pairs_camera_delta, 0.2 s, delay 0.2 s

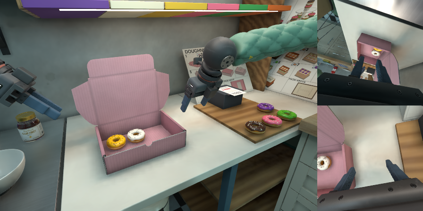R 129 -2 607, -18 68 71, 87 -23 44, 84. L -260 15 416, 64 59 49, -43 -25 87, 33. Base. Camera 354, -4 -91 -40

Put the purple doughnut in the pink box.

R: position x=+89 y=-16 z=+25 rotation rx=+0.8 ry=+11.3 rz=+4.7 grip=+3 | L: position x=+1 y=-1 z=+0 rotation rx=-0.1 ry=+0.0 rz=+0.1 | base forward=+0 left=+0 turn_left=+0.0
